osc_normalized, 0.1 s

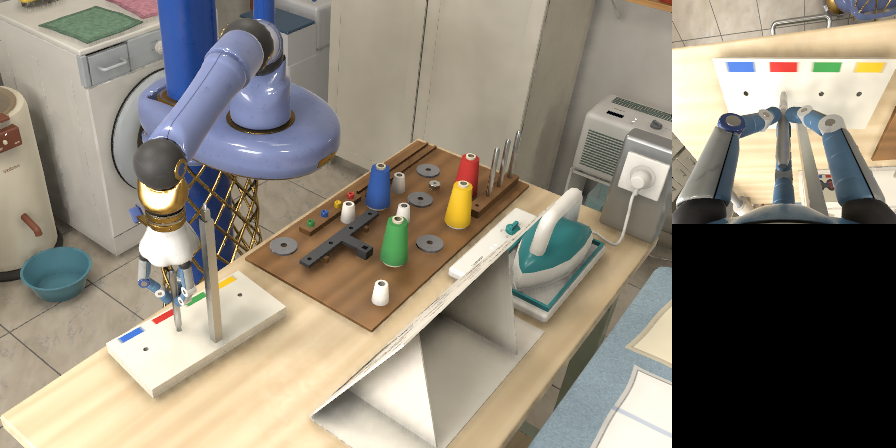R 365 -544 104, 0 0 -100, 61 79 0, 6, tips 0 -12 146, 9 5 146, -10 5 146. Base. Camera 1094 -1110 916, -47 65 -59, 79 61 4

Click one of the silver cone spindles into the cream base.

[0.000, 0.000, 0.000, 0.000, 0.000, 0.000, 1.00, 0.000, 0.000, 0.000, 0.000, 0.000, 0.000, 0.000, 0.000, 0.000, 0.000, 0.000, 0.000]
